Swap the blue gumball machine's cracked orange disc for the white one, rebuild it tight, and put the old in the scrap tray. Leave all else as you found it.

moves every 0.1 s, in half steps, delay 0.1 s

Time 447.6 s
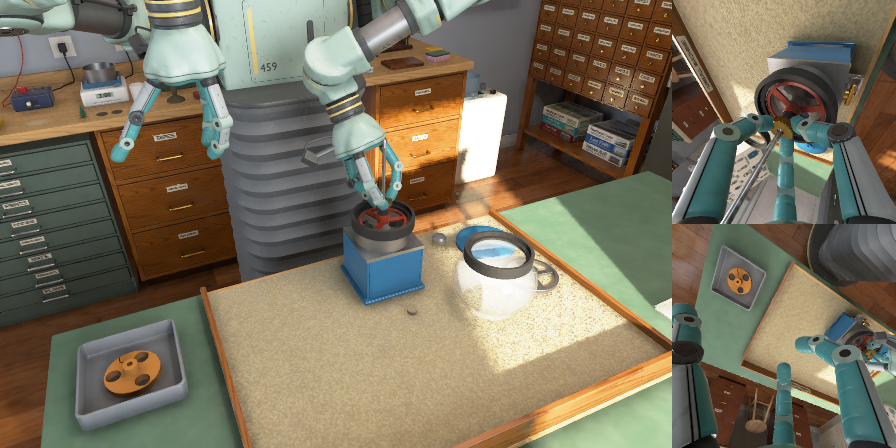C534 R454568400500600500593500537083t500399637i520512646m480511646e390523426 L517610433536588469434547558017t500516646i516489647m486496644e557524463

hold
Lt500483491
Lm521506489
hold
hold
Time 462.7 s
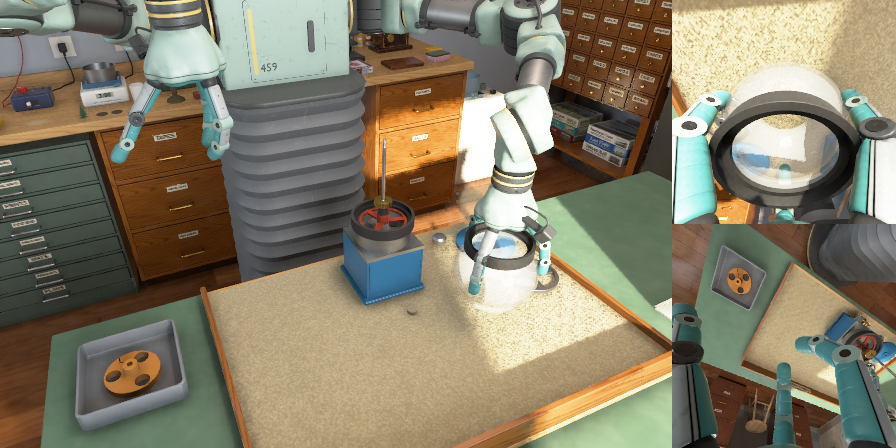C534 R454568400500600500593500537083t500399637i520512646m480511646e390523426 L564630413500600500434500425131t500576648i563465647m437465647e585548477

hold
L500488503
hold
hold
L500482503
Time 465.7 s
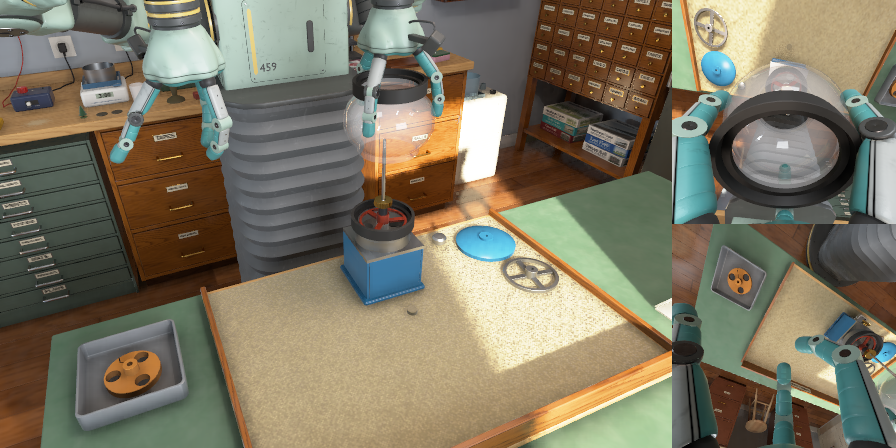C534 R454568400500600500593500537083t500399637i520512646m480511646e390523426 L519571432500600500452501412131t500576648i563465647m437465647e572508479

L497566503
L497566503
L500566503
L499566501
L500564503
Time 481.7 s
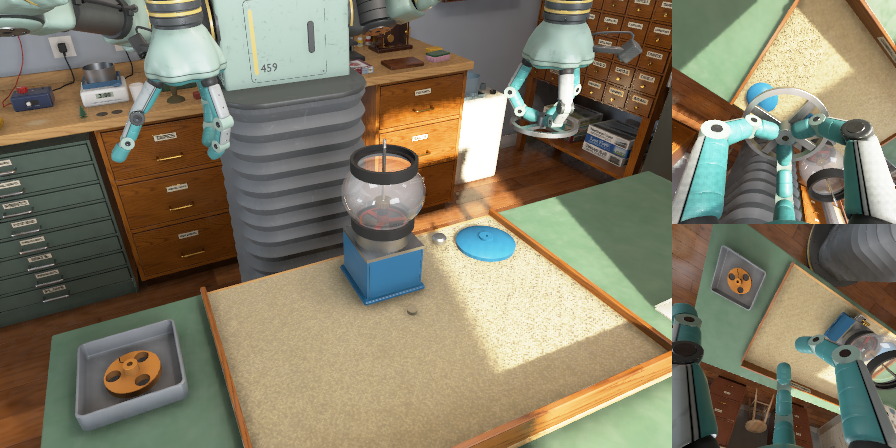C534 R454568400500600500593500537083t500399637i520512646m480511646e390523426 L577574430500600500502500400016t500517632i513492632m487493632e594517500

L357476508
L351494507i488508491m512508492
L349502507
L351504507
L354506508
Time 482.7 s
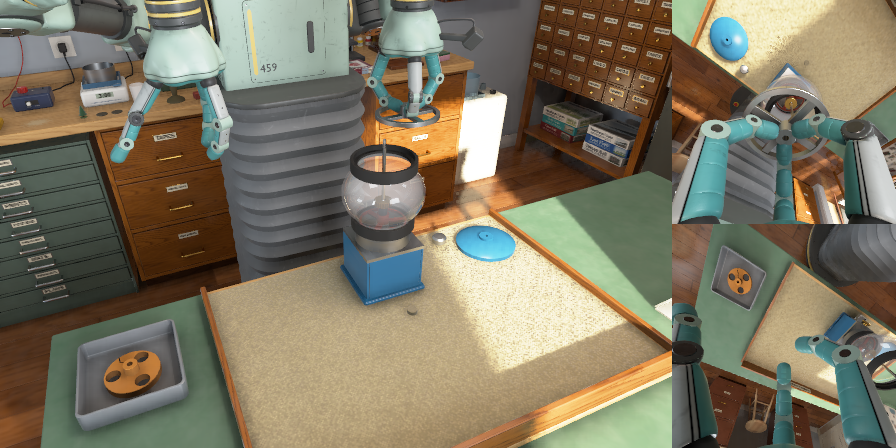C534 R454568400500600500593500537083t500399637i520512646m480511646e390523426 L524571432501600500503500400016t500518632i513492632m487493633e575512480

L476526504
L494522503
L501518504
L503512503
hold
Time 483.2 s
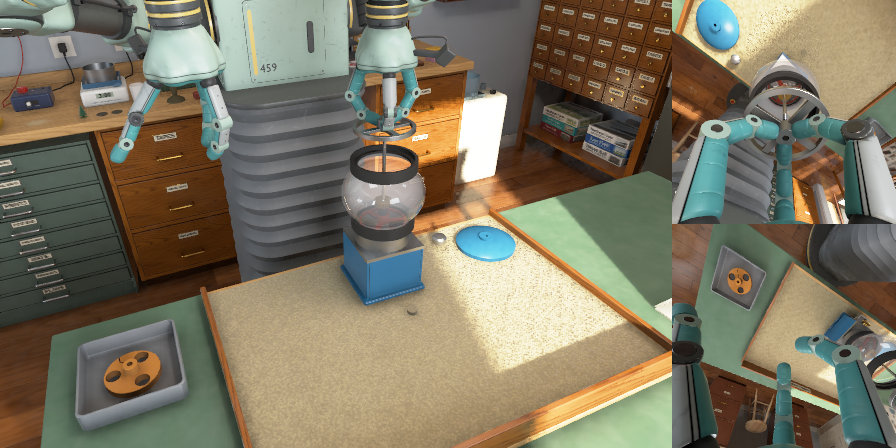C534 R454568400500600500593500537083t500399637i520512646m480511646e390523426 L517576432500600500503500400016t500518632i513492632m487493633e573515476

Lt500491494i489509491m511508491
L500498503
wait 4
L501498504
hold
hold
L503504503
L501512501
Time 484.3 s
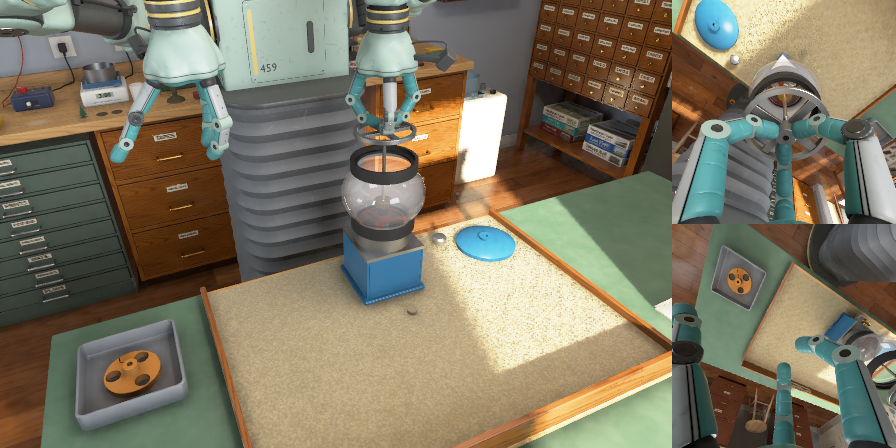C534 R454568400500600500593500537083t500399637i520512646m480511646e390523426 L518578432500600500503500400016t500518632i513493632m487493632e573515476

L500520503
L500522503
hold
hold
L500500503
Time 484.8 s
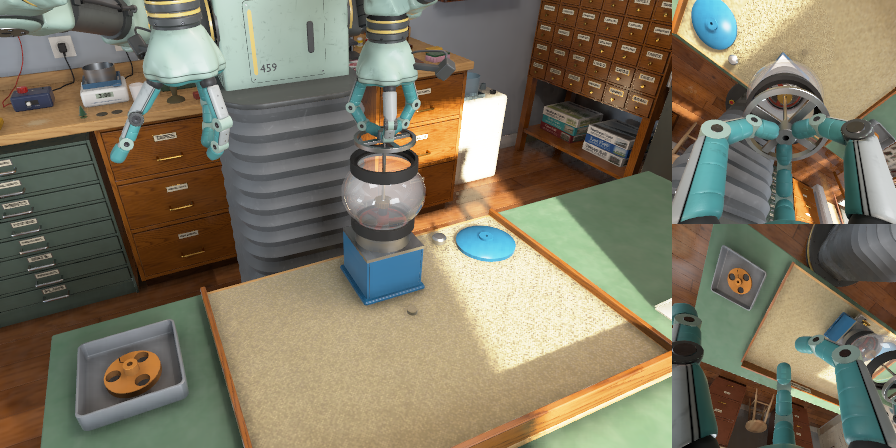C534 R454568400500600500593500537083t500399637i520512646m480511646e390524426 L518581432500600500503500400016t500518632i513493632m487493632e573518475

hold
hold
L500502503
L501508504
L503514503
L503516503
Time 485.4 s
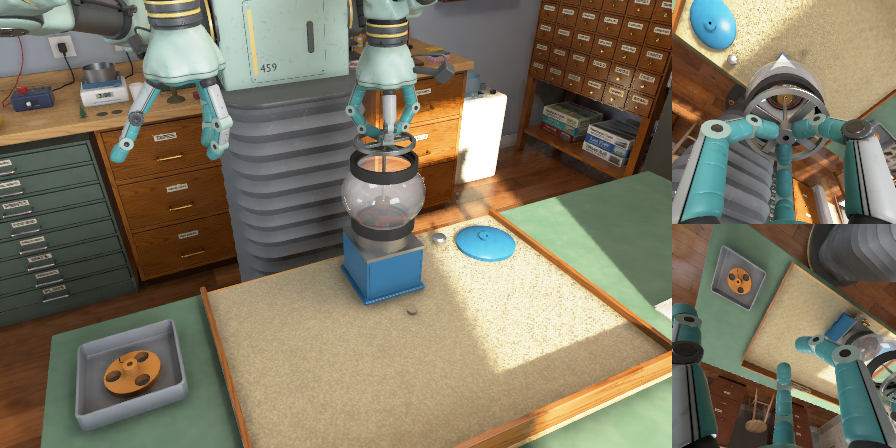C534 R454568400500600500593500537083t500399637i520512646m480511646e390523426 L517582432500600500503500400016t500518632i513493632m487493632e574518475

L503516503
L501516504
hold
hold
hold
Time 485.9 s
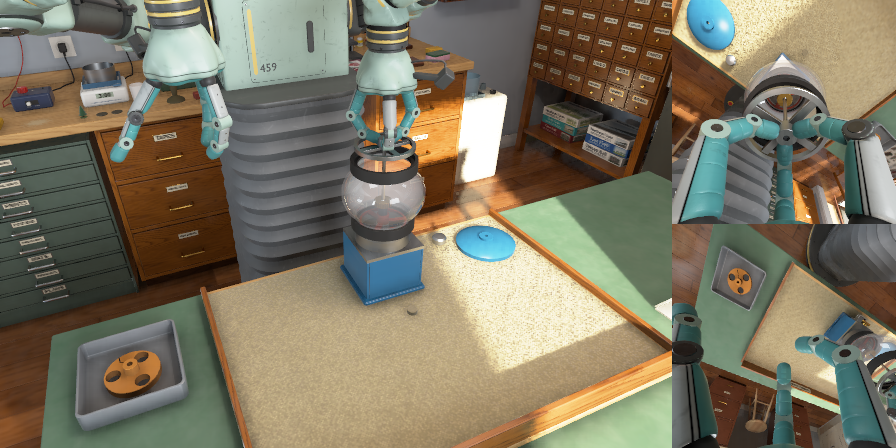C534 R454568400501600500593500537083t500399637i520512646m480511646e390523426 L518584432500600499503499400016t500519632i513493632m487493632e574520475

L501508501
L503506500i490508492m510508493
L504504501
L506504503
L504504504
L503504506
L500504506
L499506504
L499506501
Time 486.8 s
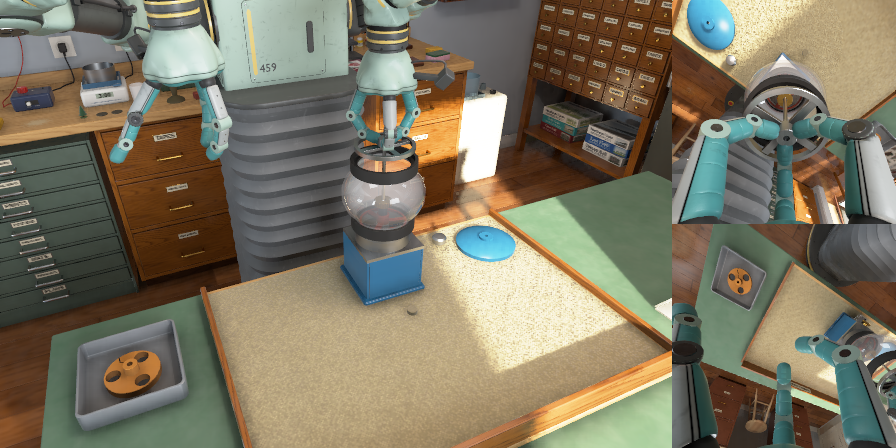C534 R454568400500600500593500537083t500399637i520512646m480511646e390524426 L518584432500600500503500400016t500519632i513493632m487494632e574520475

hold
L503506500
hold
L504508501
L504510504
L503512506
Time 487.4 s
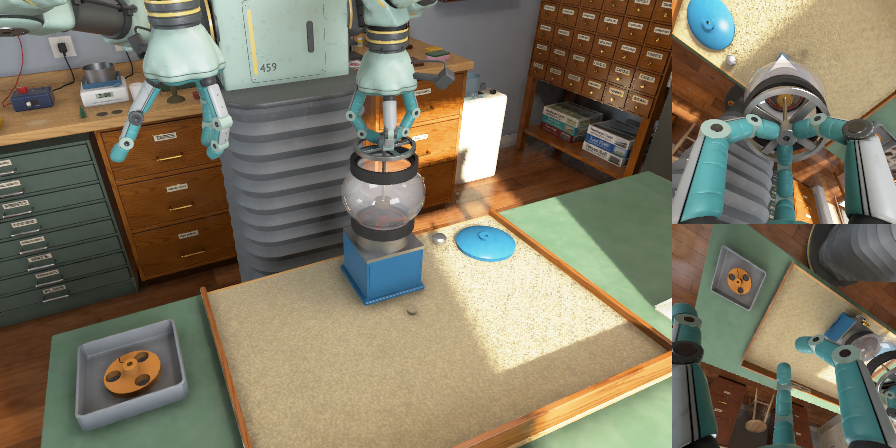C534 R454568400501600500593500537083t500399637i520512646m480511646e390524426 L518584432500600500503500400016t500518632i513493632m487493632e574520475

hold
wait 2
L504506507
L506504509
L504504507
L501504507t500490494i491508493
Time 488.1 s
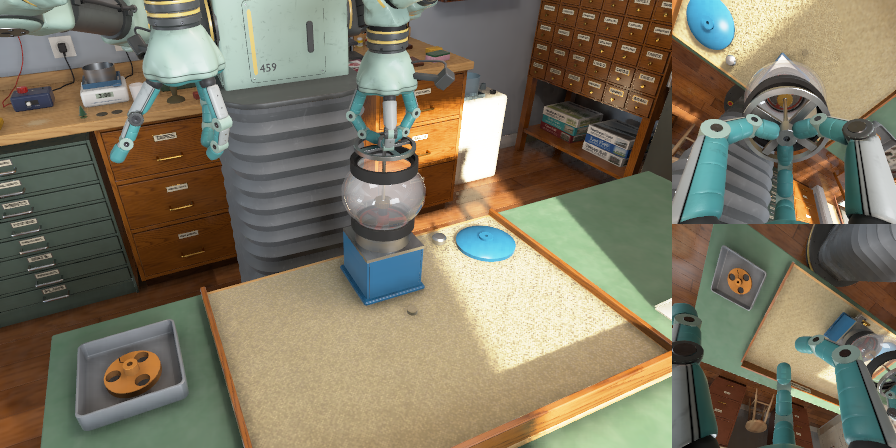C534 R454568400500600500593500537083t500399637i520512646m480511646e390524426 L518584433500600499503499400016t500519631i513493631m487494632e574520475

L499504504
L497504503
L499502499t500489493i491508493
L501496496
L504496499
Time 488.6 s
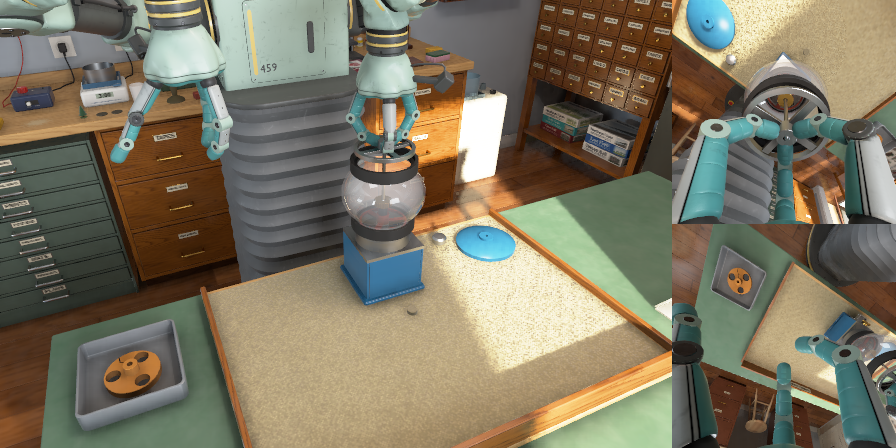C534 R454568400500600500593500537083t500399637i520512646m480511646e390524426 L518585433500600500503500400016t500519631i513494632m487494632e574520475

L507496502
L507496504
L506496509
L503500506
L500502503
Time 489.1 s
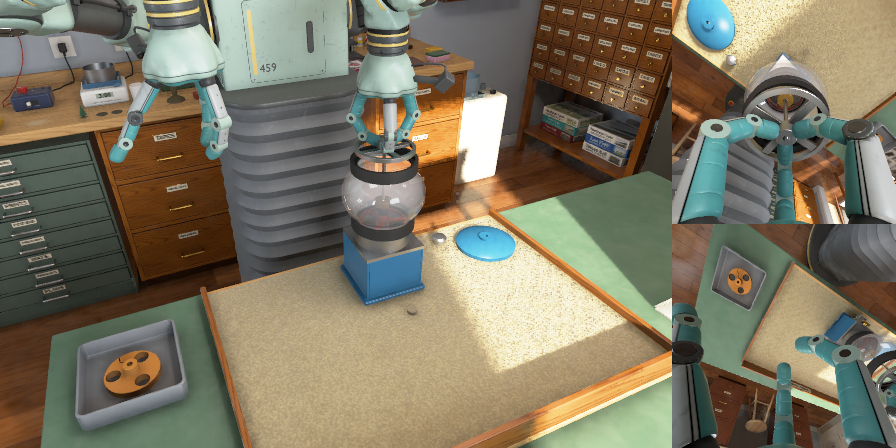C534 R453568400501600500593499537083t500399637i520512646m480511646e390523426 L518585433500600500503500400016t500518631i513493632m487494632e574520475

L500502503
hold
hold
hold
L500504503
L499512501
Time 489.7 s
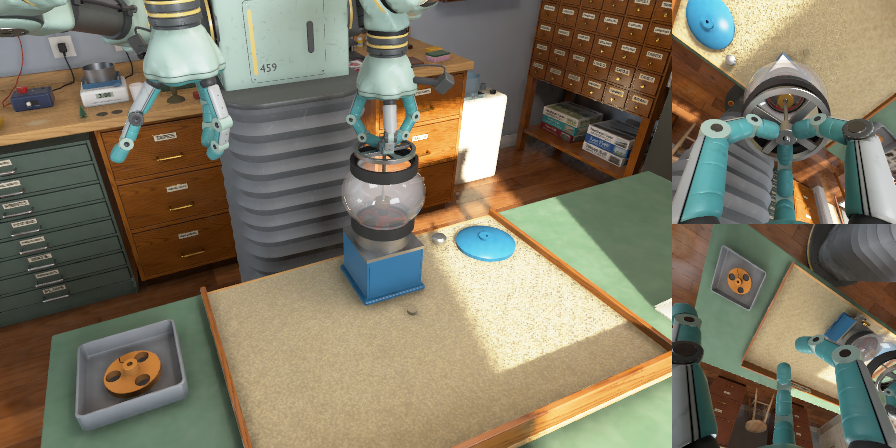C534 R454568400500600500593500537083t500399637i520512646m480511646e390523426 L518586433500600500503500400016t500518631i513493632m487494632e574520475

L499516501
L499516501
L500514503
L500514503
hold
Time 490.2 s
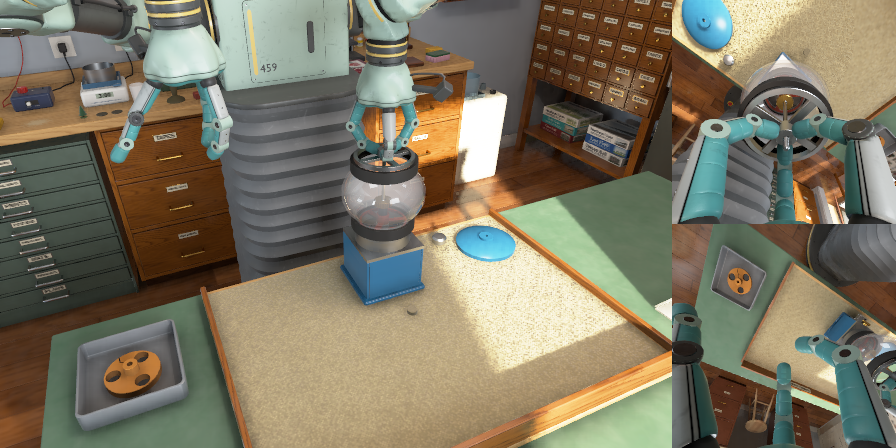C534 R454568400500600500593500537083t500399637i520512646m480511646e390523426 L517589432500600500503500400016t500518631i513493632m487494632e574522474

hold
Lt499490495i491508493m511508492
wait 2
L500502503t500495497i495504496m506505496
Lt500500499i499500500m501500500
Lt500502500i501499500m499499500
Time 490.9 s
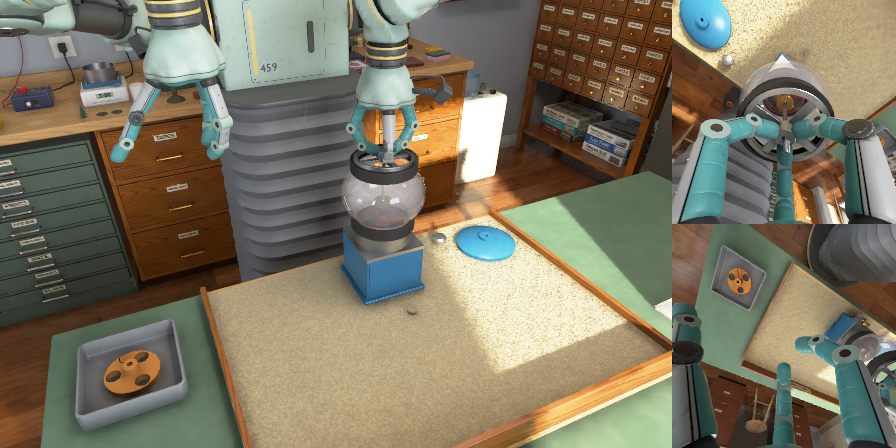C534 R454568400500600500593500537083t500399637i520512646m480511646e390524426 L517590432500600499503499400016t500518631i514493632m487493632e574523474

Lt500503500i503499500m497499500
L501494501t500504501i504499500m496499500
L503480500t500508501i509495500m491495500
L504462501t500512501i510493500m489493500
L503444503t500507501
